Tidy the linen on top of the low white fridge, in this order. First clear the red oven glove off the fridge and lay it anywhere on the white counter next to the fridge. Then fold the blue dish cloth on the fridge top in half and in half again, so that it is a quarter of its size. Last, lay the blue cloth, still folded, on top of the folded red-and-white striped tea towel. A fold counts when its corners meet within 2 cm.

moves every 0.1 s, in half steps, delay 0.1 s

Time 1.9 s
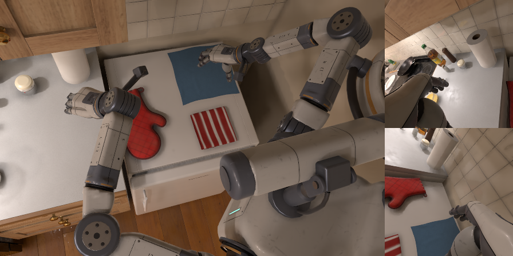C567 R559747404500600500413500550096t515488623i521606624m504606625r487607622l472604602e619647376 L469708341500600501587500451096t515512623i521394624m504394625r487393622l472396602e483667260

hold
L496502486500504500500
L492502464500512500500
L484504435500522500500
L477506410500530500500
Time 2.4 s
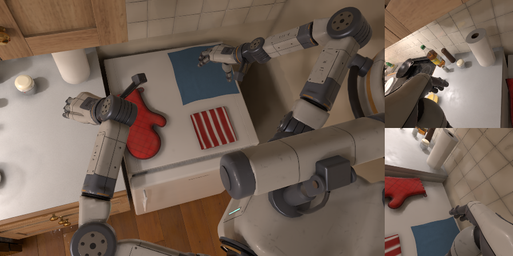C567 R559747404500600500413500550096t515488623i521606624m504606625r487607622l472604602e619647376 L468708336500600501584500445096t515512623i521394624m504394625r487393622l472396602e482668256

L474508398500534500500
L476508394499536498500
L476506394499536498500e516508384
L476506394498534499500
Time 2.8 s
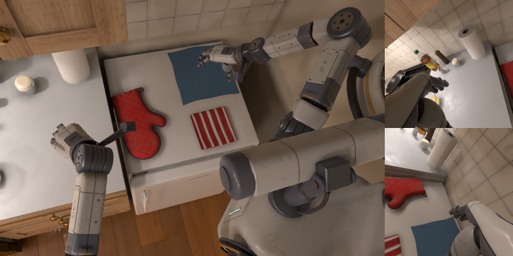C567 R559747404500600500413500550096t515488623i521606624m504606625r487607622l472604602e619647376 L462709314500600501567500426096t515512623i521394624m504394625r487393622l472396602e480672230

L477506403500532500500
L481506419498528499500
L484506437498522499500
L489504455498516499500
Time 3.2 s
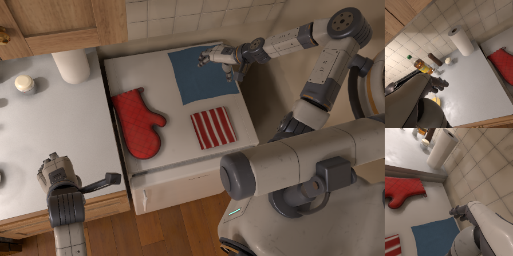C567 R559747404500600500413500550096t515488623i521606624m504606625r487607622l472604602e619647376 L458710294500600500549500413096t515512623i521394624m504394625r487393622l472396602e486674209

L492502472500510500500
hold
hold
hold
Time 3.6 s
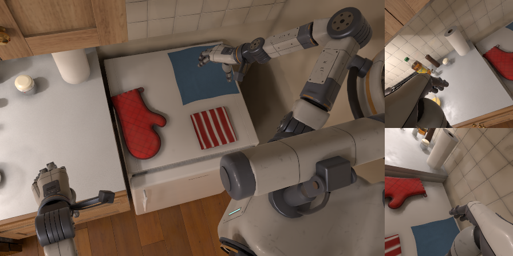C567 R559747404500600500413500550096t515488623i521606624m504606625r487607622l472604602e619647376 L456711289500600501543501410096t515512623i521394624m504394625r487393622l472396602e489675204

hold
hold
R497500503502500501500
R493500510503500503500
R487498521507500504500
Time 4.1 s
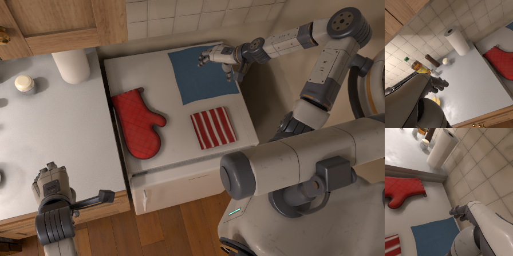C567 R559747404500600501413500550096t515488623i521606624m504606625r487607622l472604602e619647376 L456711289500600500543500410096t515512623i521394624m504394625r487393622l472396602e489675204

R480496532513502506500
R474496538517504507500e517538507
R470496545519504508500e519550508
R468498551519504508500e514556510
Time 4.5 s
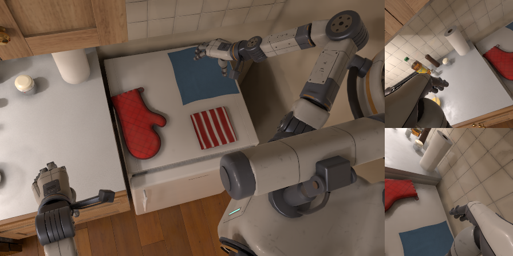C567 R555747411496599510414492551096t515488623i521606624m504606625r487607622l472604602e621652377 L456711289500600500543500410096t515512623i521394624m504394625r487393622l472396602e489675204

R465498554519506506500e509564511
R463500554518508503500e507570511
R460504549515508500500e497576511
R456508541511506497500
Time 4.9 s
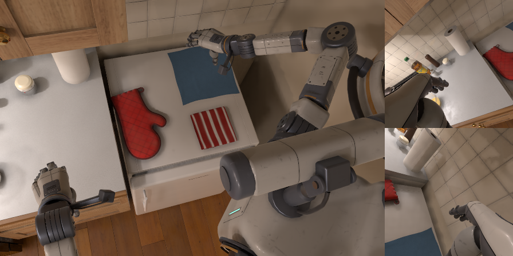C567 R547746423493597523417481553096t515488623i521606624m504606625r487607622l472604602e623666380 L456711289500600500543500410096t515512623i521394624m504394625r487393622l472396602e489675204

R451512531506504495500
R447516517500500494500
R439520502495494490500e454576507
R431518487491486489500e442568505
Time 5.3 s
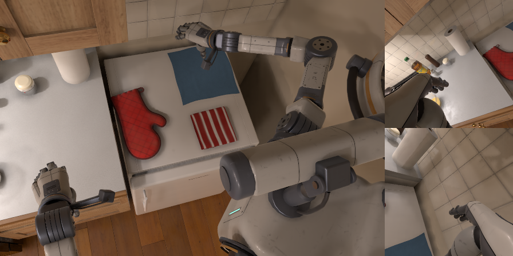C567 R537749429497596526418483554096t515488623i521606624m504606625r487607622l472604602e618684382 L456711289500600500543500410096t515512623i521394624m504394625r487393622l472396602e489675204

R425512477490480486500e434562503
R428506470488474484500e427552501
R424494460486466485500e421540499
R421484449485460487500e417530498
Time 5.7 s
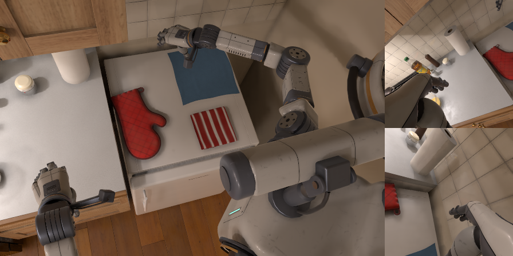C567 R521753424504598517410496543096t515488623i521606624m504606625r487607622l472604602e604698382 L456711289500600500543500410096t515512623i521394624m504394625r487393622l472396602e489675204

R417476437485454489500e414520495
R419468429485450493500e417510492
R428462428488448498500e424502489
R434458428489448501500
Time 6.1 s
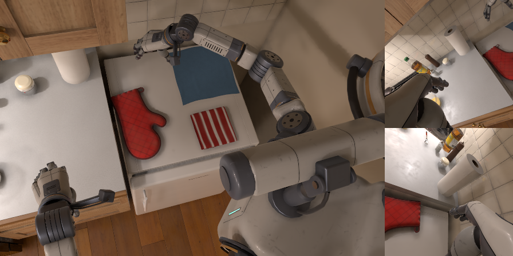C567 R504748411508599507401508511096t515488623i521606624m504606625r487607622l472604602e585702381 L456711289500600500543500410096t515512623i521394624m504394625r487393622l472396602e489675204

R443458433493452504500
R452458437493456504500
R463462449494462505500
R472470460496470505500
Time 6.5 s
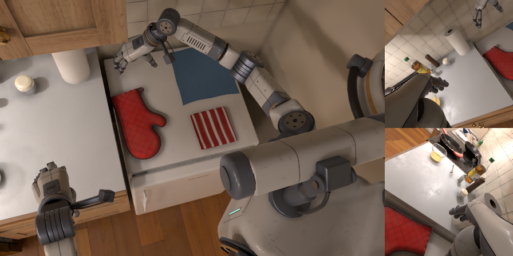C567 R491739395505600502404505474096t515488623i521606624m504606625r487607622l472604602e571700379 L456711289500600500543500410096t515512623i521394624m504394625r487393622l472396602e489675204

R480478471497480503500
R489488482497488503500
R498496493
R500500500500500500500
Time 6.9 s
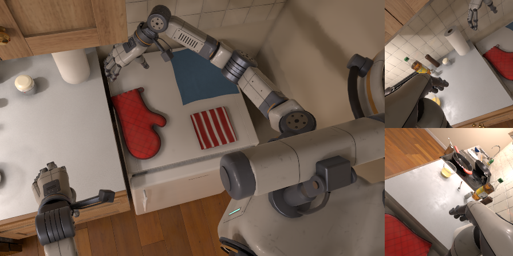C567 R486734388502600501410502457096t515488623i521606624m504606625r487607622l472604602e566698377 L456711289500600500543500410096t515512623i521394624m504394625r487393622l472396602e489675204

hold
hold
Rt500494498i501509496m500510498r499509497l498505497
Rt499489496i502509496m500520494r498519492l496506496
Rm500520493r497519491l495505496
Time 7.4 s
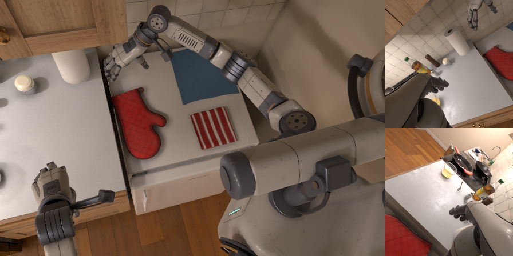C567 R486734388502600501410502457096t515487623i521607624m504608625r487609621l472605602e566698377 L456711289500600500543500410096t515512623i521394624m504394625r487393622l472396602e489675204

Ri502508496m500516493r497518489l495505496
Ri501508496m500510496r498513491l497505496
Ri501508496m500507498
Ri501508496m500506498l498505496
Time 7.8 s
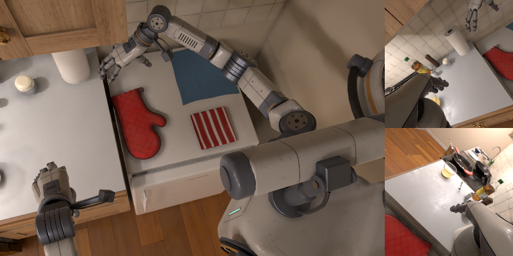C567 R486734388502600501410502457096t514477619i523615620m504631617r484633609l466610599e566698377 L456711289500600500543500410096t515512623i521394624m504394625r487393622l472396602e489675204

Ri501508495m500506497l498505495
Ri501507495l498505495
Ri500507495l498505495
Ri500507495
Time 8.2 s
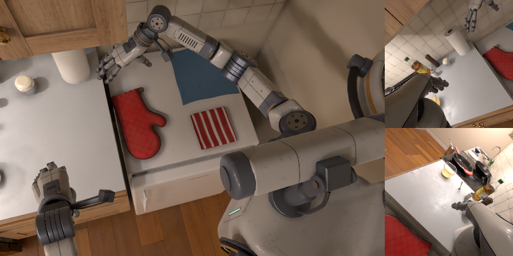C567 R486734388502600501410502457096t514477619i524622616m504639614r484636606l465614595e566698377 L456711289500600500543500410096t515512623i521394624m504394625r487393622l472396602e489675204

Ri500507495l498505495
Ri501507494l499505495
R500504500i501507494l499505495e499510498 L500506500e500502500
R500514500i501507494l499504495e499518498 L500514500e500512500
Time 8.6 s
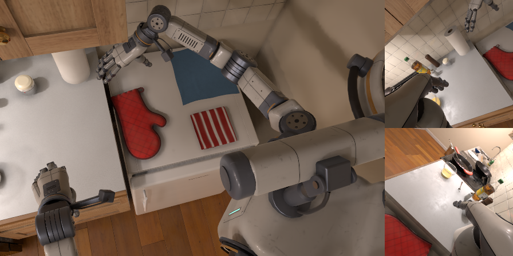C567 R486734388502600501410502457096t514477618i524628612m504640614r484636606l463619591e566698377 L456711289500600500543500410096t515512623i521394624m504394625r487393622l472396602e489675204

R500526500i501507494l498504495e500526500 L500524500e500524500
R500534500i501506494l498504495e502534501 L500534500e500534500
R500542500e500542500 L500542500e500540500
R500550500i500503497l500501498e501546498 L500548500e500544500
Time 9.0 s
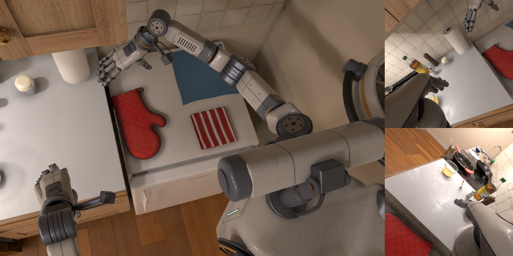C567 R486739388502600501410502457096t514477619i525633608m504640614r484636606l462623585e566704377 L456716289500600500543500410096t515512623i521394624m504394625r487393622l472396602e489679204

R500552500i500503497e501546498 L500552500e500546500
R500546500l501499501e500542500 L500546500e500542500
R500542500l500499501e500542500 L500540500e500540500
R500540500e500542500 L500540500e500542500
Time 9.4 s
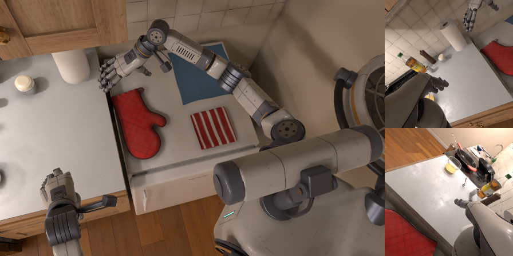C567 R486749388502600501410502457096t514477619i525633608m504640614r484636606l462624584e566714377 L456727289500600500543500410096t515512623i521394624m504394625r487393622l472396602e489689204

R500540500e500542500 L500542500e499542502
R500542500e500542500 L500542500e499542502
R500544500e502542501 L500544500e500542500
R500542500e502542501 L500542500e500542500
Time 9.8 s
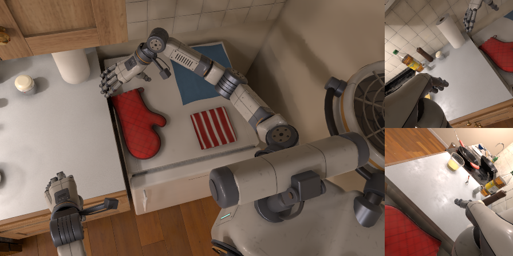C567 R486759388502600501410502457096t514477619i525633608m504640614r484636606l462623585e566723377 L456736289500600500543500410096t515512623i521394624m504394625r487393622l472396602e489698204

R500544500e500544500 L500544500e500544500
R500542500e500544500 L500542500e500544500
R500542500e500544500 L500542500e499544502
R500542500e500544500 L500542500e500544500
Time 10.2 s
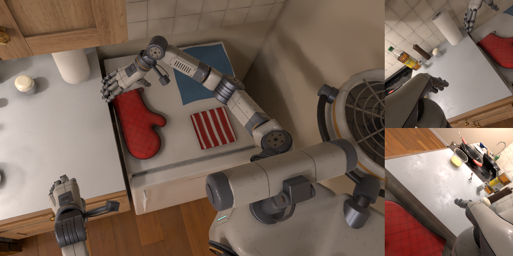C567 R486768388502600501410502457096t514477619i525633608m504640614r484636606l462623585e566733377 L456746289500600500543500410096t515512623i521394624m504394625r487393622l472396602e489708204

R500546500e500544500 L500546500e500544500
R500544500e500544500 L500544500e500544500
R500544500e500544500 L500542500e500544500
R500542500e500544500 L500542500e499544502
